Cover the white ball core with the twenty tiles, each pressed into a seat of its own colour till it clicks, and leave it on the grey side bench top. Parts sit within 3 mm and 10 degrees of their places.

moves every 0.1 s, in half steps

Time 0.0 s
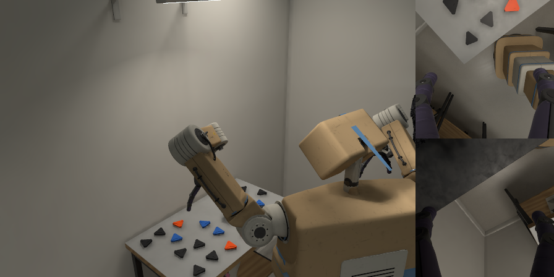C522 R677688585500600500402500482126t500426646i500574647e657607532 L492676518500600500598500518126t500575646i500426647e484591462

R500498496 L500498498
B502500502
B506500509
B513499518
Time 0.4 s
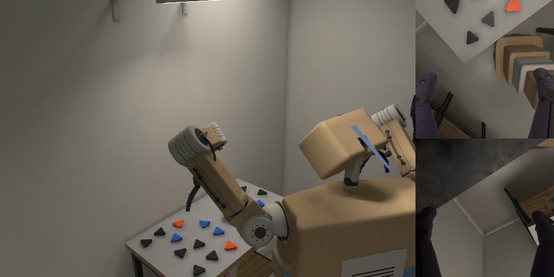C522 R674688588500600500402500480126t500426646i500574647e656607534 L490675517500600500598500520126t500575646i500426647e483591462

L500498500 B519499527
B525499534
B530499542
B536499550
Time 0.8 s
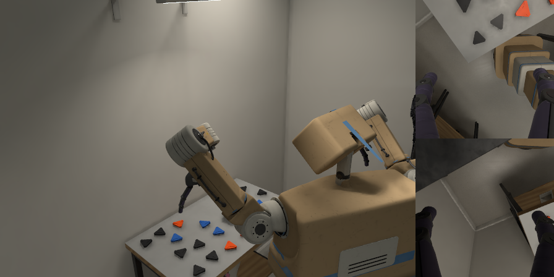C522 R658688607500600500405500470126t500426646i500574647e647608549 L482675517500600500595500530126t500575646i500426647e482591461

B540499555
B542499558
B543500561
B545500564
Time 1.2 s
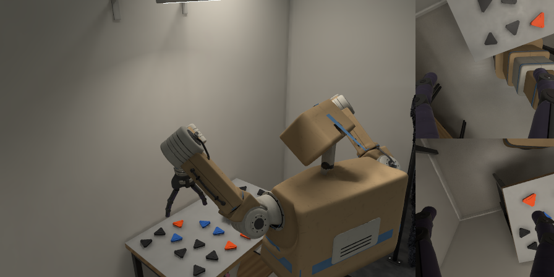C522 R627688633500600500411500454126t500426646i500574647e627607573 L470675514500600500589500546126t500575646i500426647e478591459

B545499563
B544499560
B543499559
B538499553
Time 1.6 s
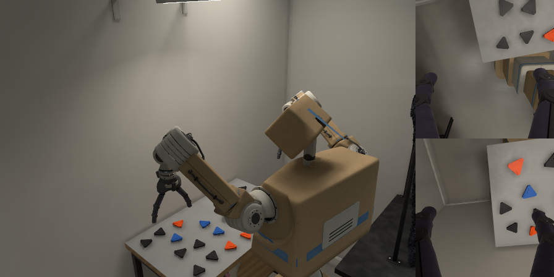C522 R592688653500600500421500439126t500426646i500574647e601607594 L457676509500600500579500561126t500575646i500426647e476591456

B535499549
R502496496 B530500542
B525500534
B518499525
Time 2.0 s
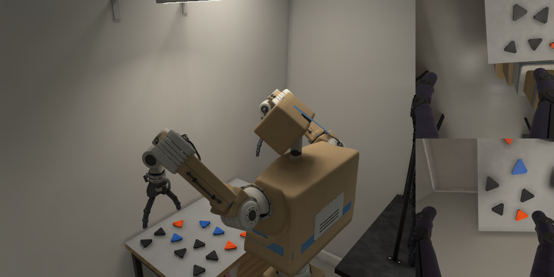C522 R566688663500600500428500430126t500426646i500574647e581607607 L450676504500600500572500570126t500575646i500426647e474591453

B512499517
B505500508
hold
hold
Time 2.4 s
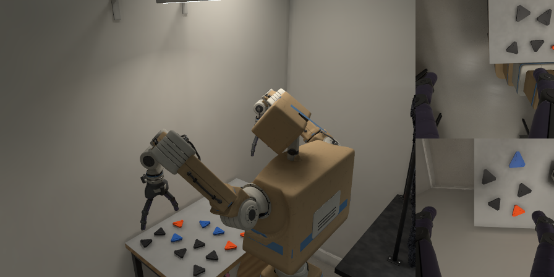C522 R562688664500600500430500429126t500426646i500574647e576607609 L449675503500600500570500571126t500575646i500426647e474591452

hold
hold
hold
hold
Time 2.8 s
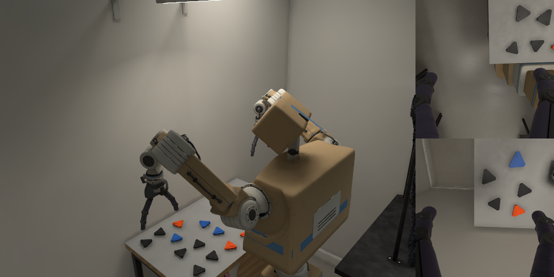C522 R562688665500600500430500429126t500426646i500574647e576607609 L448676503500600500570500571126t500575646i500426647e474591453

hold
hold
hold
hold
R502502498 L502502498
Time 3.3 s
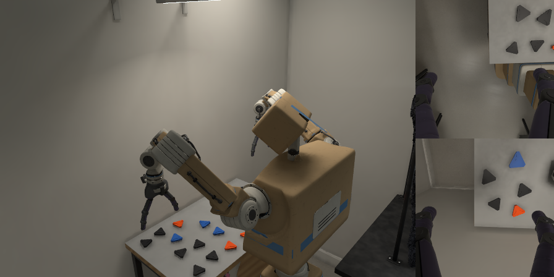C522 R562688664500600500430500429126t500426646i500574647e576607609 L449676503500600500570500571126t500575646i500426647e474591453

R502514498e502518504 L502514498e503512508
R502532498e504534504 L502530498e503530508
R502546496e502544504 L502544498e499544508
R502550498e498546504 L502550498e493546505
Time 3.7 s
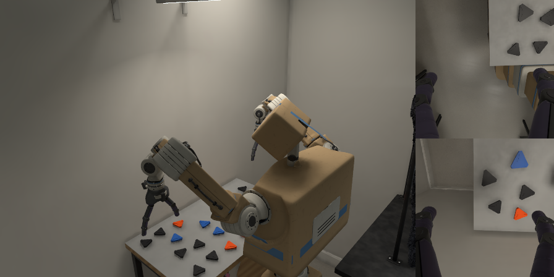C522 R562696664500600500430500429126t500426646i500574647e576613609 L449683503500600500570500571126t500575646i500426647e474596453

R502546498e498544504 L502548498e493544505
R502540498e500542504 L502540498e497542506
R502530496e504538502 L502530498e502540504
R502514496e506524501 L502514498e506528505
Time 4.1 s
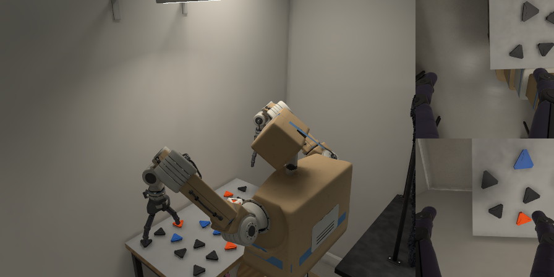C522 R562704664500600500430500429126t500426646i500574647e576621609 L449692503500600500570500571126t500575646i500426647e474605453

hold
hold
hold
hold
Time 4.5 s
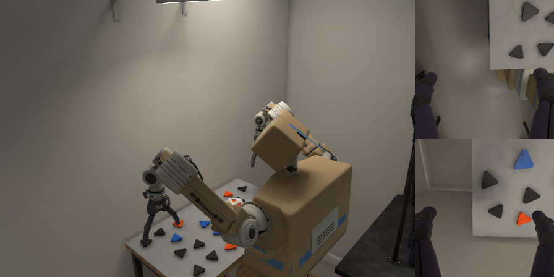C522 R562704664500600500430500429126t500426646i500574647e576622609 L449692503500600500570500571126t500575646i500426647e475606453

hold
L500496496502498500500
L493492489504494500500
L484488480510486499500
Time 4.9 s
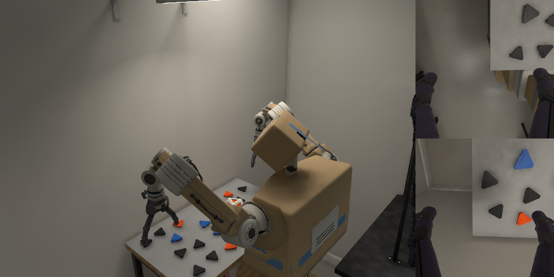C522 R562704664500600500430500429126t500426646i500574647e576622609 L447691502500600502568498573126t500575646i500426647e475607451

R502498498 L473484469514476500500
L464482458520468498500e503518438
L461486449527464495500e504528426
L462492446531458489500e499544413
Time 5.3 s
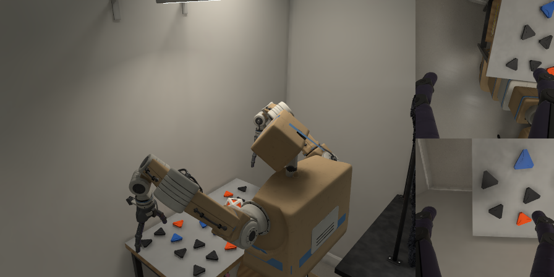C522 R562704664500600500430500429126t500426646i500574647e576622609 L440688494501598519549483586126t500575646i500426647e475611438

L464504444534456484500e494564409
L469518450536456480500e492580411
L480532466539460476500e489594420
L490546485539466470500e481608436
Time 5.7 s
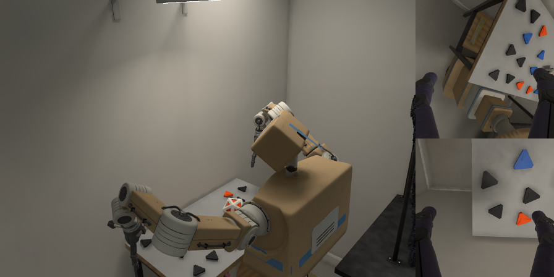C522 R562704664500600500430500429126t500426646i500574647e577622609 L434693485506588547516452586126t500575646i500426647e475628418

L501558510536474466500e471616457
L510562537534484463500e462616482
L523560565530492461500e451620505
L533552582524502464500e446608530
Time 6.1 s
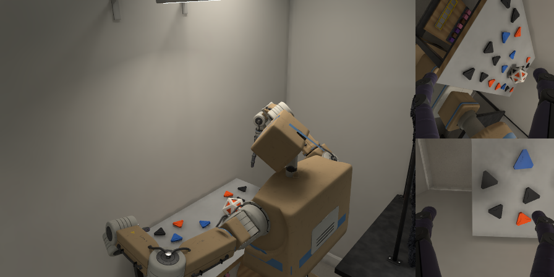C522 R562704664500600500430500429126t500426646i500574647e577622609 L435704493520572566494433574126t500575646i500426647e467652412

L544542597520510468500
L551532604515516471500e445576562
L553520602509518477500e448558575
L554508598504522484500e453538583
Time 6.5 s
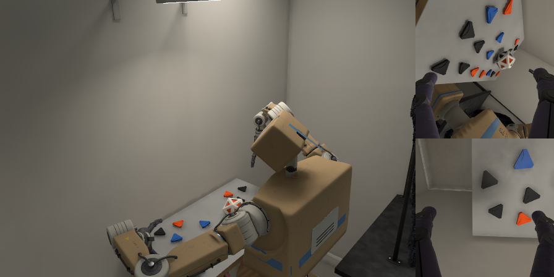C522 R562704664500600500430500429126t500426646i500574647e576622609 L446712517543557570486428568126t500575646i500426647e456669424

L552504580499520490500e459524578
L547500568498518496500e468512569
L539498552498516498500e475500560
L530496537496512500500e483494548
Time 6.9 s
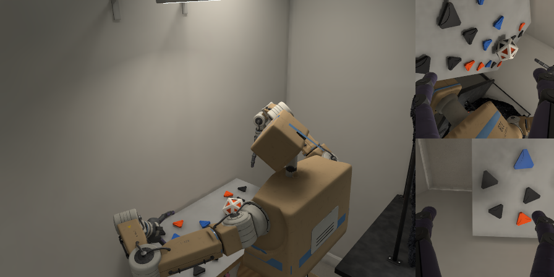C522 R562704664500600500430500429126t500426646i500574647e576622609 L454712530554556563492429570126t500575646i500426647e449671438

L521496524496508502500e486494537
L513496513
hold
hold
hold
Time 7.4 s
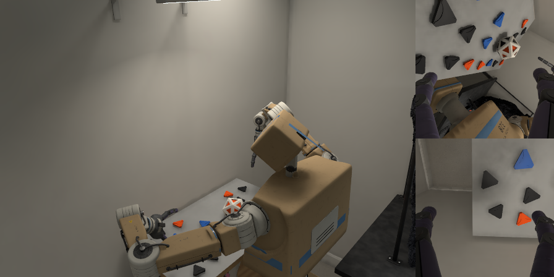C522 R562704664500600500430500429126t500426646i500574647e576622609 L457712533556557560495430572126t500575646i500426647e447671442

hold
hold
L506496499
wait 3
L504496500
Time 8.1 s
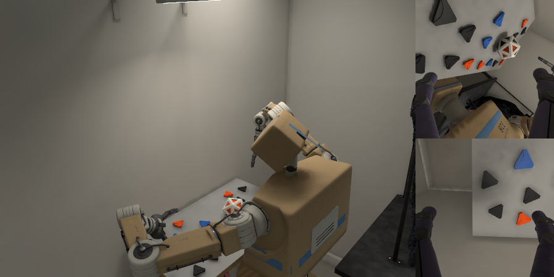C522 R562704664500600500430500429126t500426646i500574647e576622609 L457712533556557560495430572126t500575646i500426647e447671442

L511498507498502500500
L522502521494508501500e490494537
L535508534487514505500e481482562
L546512543479518508500e485468583
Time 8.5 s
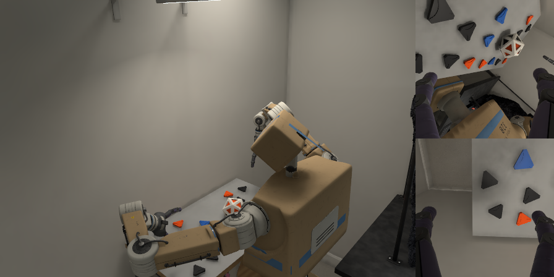C522 R562704664500600500430500429126t500426646i500574647e576622609 L461713537558560554499434575126t500575646i500426647e446669448

L551514546472520515500e485454601
L544516539467520527500e494434608
L525514529464518538500e510418614
L500508516460514550500e524400611
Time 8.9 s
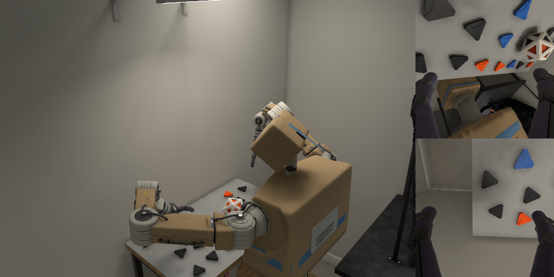C522 R562704664500600500430500429126t500426646i500574647e576622609 L468717544555577533517451585126t500575646i500426647e444656469

L473498505462508556500e539392599
L452484497465500559500e551396584
L441472491472496557500e555408566
L443466488481494548500e551426548
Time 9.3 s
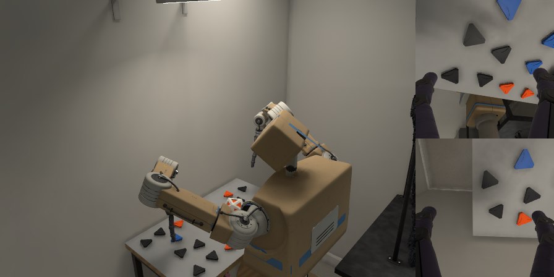C522 R562704665500600500430500429126t500426646i500574647e576622609 L459716544517598506533488594126t500575646i500426647e453635486

L455470489488496535500e541450533
L475480493494498521500
L492492495
hold
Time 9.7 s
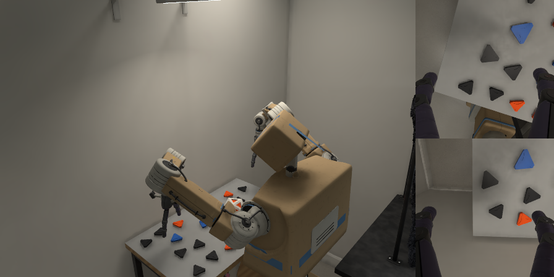C522 R562704665500600500430500429126t500426646i500574647e576622609 L452712543500600500532500595126t500575646i500426647e459628489

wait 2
L502498498
hold
R504498496500502498500
R513502495498504496500
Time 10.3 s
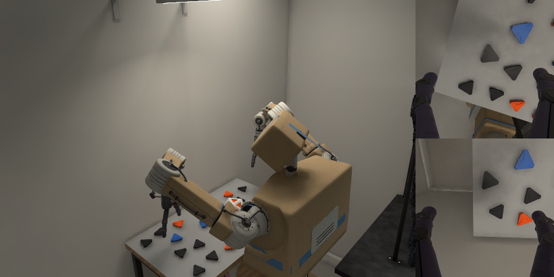C522 R562704664501600500429500429126t500426646i500574647e576622609 L452712543500600500532500595126t500575646i500426647e459628489

R521504492497508492500
R529506491496512485500
R539506492496518479500
R549506495497522475500
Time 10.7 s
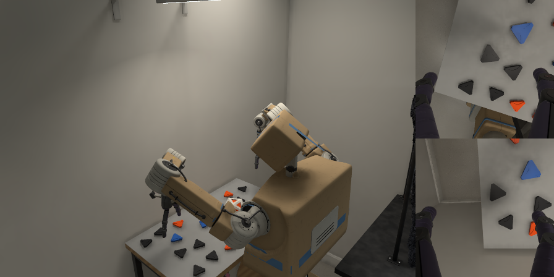C522 R569706663512599496422507437126t500426646i500574647e576623609 L452712543500600500532500595126t500575646i500426647e459628489

R558502500501528470500
R567496509508534467500
R565486517512534465500
R562478525516534466500
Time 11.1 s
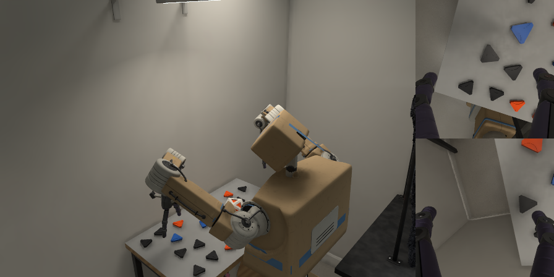C522 R581705666531595496415526455126t500426646i500574647e574626610 L452712543500600500532500595126t500575646i500426647e459628489

R561472527522536466500e490512501
R559464527526538465500e486510496
R556456520528538465500e484512496
R556450518530542465500e484516498
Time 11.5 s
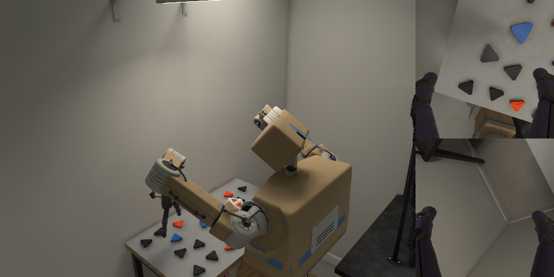C522 R596697673555584500417555490126t500426646i500574647e572627609 L452712543500600500532500595126t500575646i500426647e458628489

R555444512534546465500
R550438503538550464500
R543432495540552464500
R534434486540552468500
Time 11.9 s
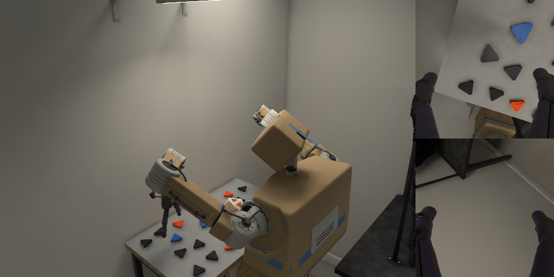C522 R606684673573569497437569535126t500426646i500574647e569630608 L452712543500600500532500595126t500575646i500426647e459628489

R522434480540550468500
R504444478533540471500e474540501
R482462480519522474500e468558502
R459486485496498477500e463576504
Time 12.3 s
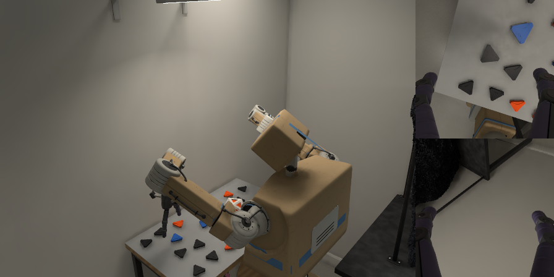C522 R605674670583555491460569561126t500426646i500574647e564636608 L452712543500600500532500595126t500575646i500426647e458628489

R447508492476480479500e465584504
R442526496466470484500e472584503
R440538493459464485500e474588499
R452534495460464484500e482588500
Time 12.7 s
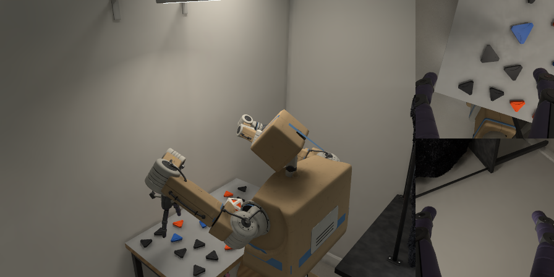C522 R594678669589545497459583537126t500426646i500574647e557652607 L452712543500600500532500595126t500575646i500426647e458628489

R495492506473476473500e497576510
R561418517496496461500e515546526
R611348514517516454500e528512539
R625314496530528451500e536494540
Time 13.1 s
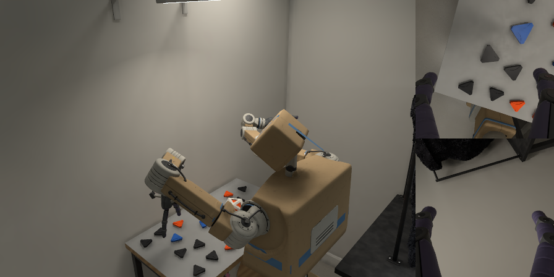C522 R603663672598522499479593530126t500426646i500574647e558660610 L452712543500600500532500595126t500575646i500426647e458628489

R616302468534532449500
R601296441534534447500
R577302418532536449500
R558302396532540449500e538492536
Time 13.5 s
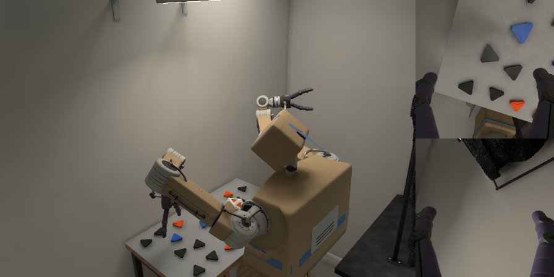C522 R624616659596487473525581553126t500426646i500574647e565657617 L452712543500600500532500595126t500575646i500426647e458628489

R534316377530540451500e535492528
R509334362528540451500e535498528
R489352366514544443500e546518537
R482394430477552435500e569572552
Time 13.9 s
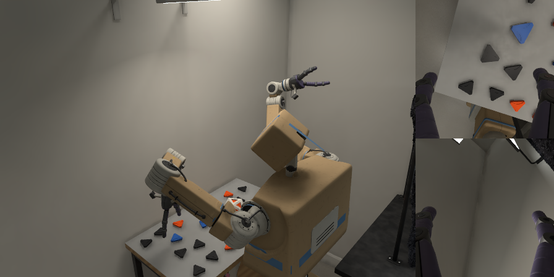C522 R624583633574461445566556549126t500425646i500574647e572656623 L452712543500600500532500595126t500575646i500426647e458628489

R490446515438556437500e592622556
R508488577419556449500
R516504592416554455500
R515510582422554459500e622616509
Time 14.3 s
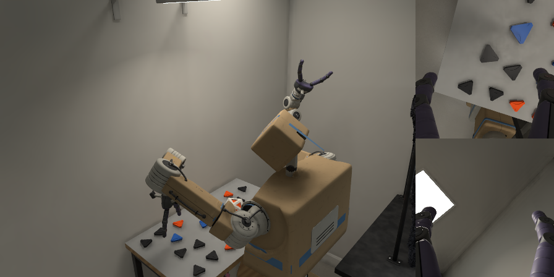C522 R623580646535417456591540497126t500425646i500574647e591681632 L452712543500600500532500595126t500575646i500426647e458628489

R513516562433552465500e631602494
R514526540453550469500e632580484
R511534511475546471500e627558476
R504536484495540471500e622538471
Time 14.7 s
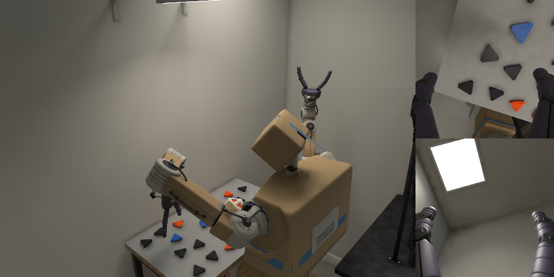C522 R624586657498402482586507450126t500425646i500574647e619698629 L452712543500600500532500595126t500575646i500426647e458628489

R490530467505536468500e620520467
R475524457514532465500e614500466
R459520451516526462500e604484467
R445518452518520460500e594470470
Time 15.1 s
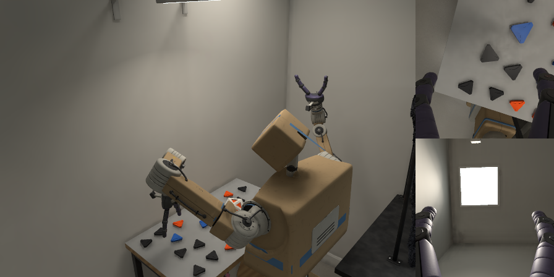C522 R617592648468408477573492432126t500425646i500574647e643700622 L452712543500600500532500595126t500575646i500426647e458628490

R433520450520514460500e581458475
R423522451520508460500e568448481
R417526451520502460500e558440486
R415530452520498462500e545434493
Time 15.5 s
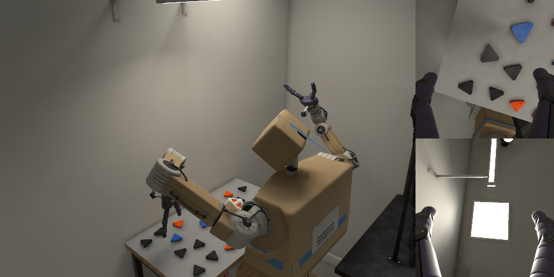C522 R600598638443425467566482427126t500425646i500574647e659690617 L452712543500600500532500595126t500575646i500426647e458628490

R420518457520500468500e536422498
R435478473520508482500e523408511
R461424488518520504500e504396517
R490386497516528524500
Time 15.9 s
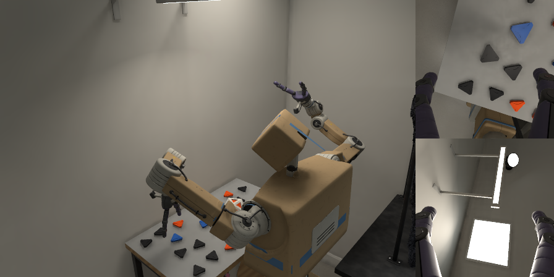C522 R588590634435433463558488419126t500425646i500574647e664672619 L452712543500600500532500595126t500575646i500426647e458628490

R511370491514528536500
R522368480516524542500
R526374469513520544500
R527386459512514542500
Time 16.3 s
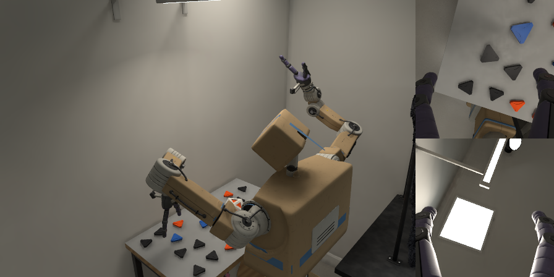C522 R591567631447423465546509412126t500425646i500574647e660653621 L452712543500600500532500595126t500575646i500426647e458628490

R529398453512510540500
R528412451510506537500
R526424448508502535500
R524436450507498531500e470448495
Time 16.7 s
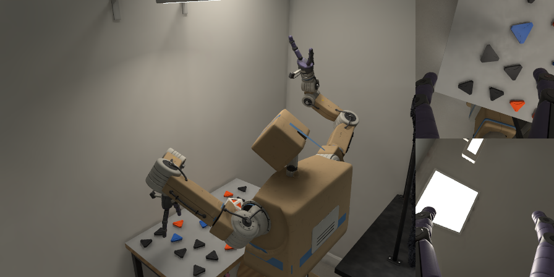C522 R598547621469414460536528411126t500425646i500574647e655640621 L452712543500600500532500595126t500575646i500426647e458628490

R523446452507498527500e473450493
R521454454508496523500e475456493
R517464458506496521500e474464495
R514470463504496519500e476470497
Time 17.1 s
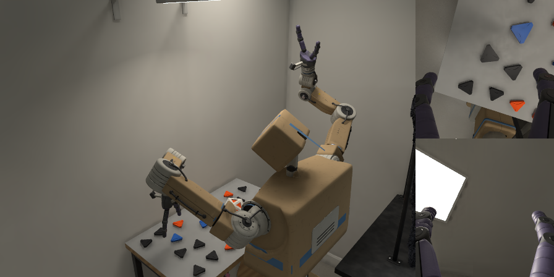C522 R602539613482412455533537413126t500425646i500574647e650631619 L452712543500600500532500595126t500575646i500426647e459628490

R509476469502496514500e478476498
R509482475503496510500e482480498
R506486481503496508500
R504490486
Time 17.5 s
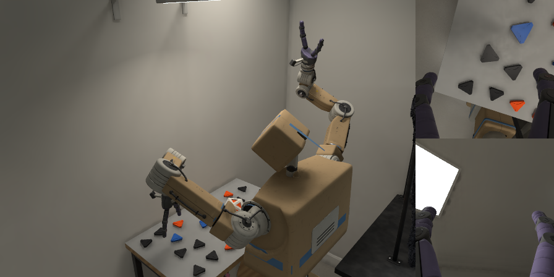C522 R604536609491412453533542415126t500425646i500574647e647627618 L452712543500600500532500595126t500575646i500426647e459628490

hold
hold
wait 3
R501496492
R501496490
